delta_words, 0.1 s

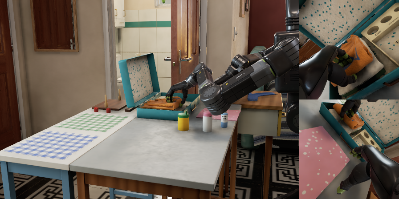R 365 396 1775, -4 100 0, -100 -4 2, 96, tips 15 -12 123, 21 106 124, 4 106 125, -12 106 122, -28 105 102. L 129 395 1676, -19 98 8, 89 20 -41, 36, tips 15 -21 125, 21 -72 126, 4 -73 125, -12 -72 122, -28 -74 110. Base. Camera 460, 0 22 98, 100 2 0

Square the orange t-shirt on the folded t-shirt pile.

R up 2 away 4 ccw 1t500500501i500500500m500500500r500500500l500500500 L left 2 down 1 away 1 tipaway 0 close 5t500495500i500504500m500502500r500507500l500506500 B500500500
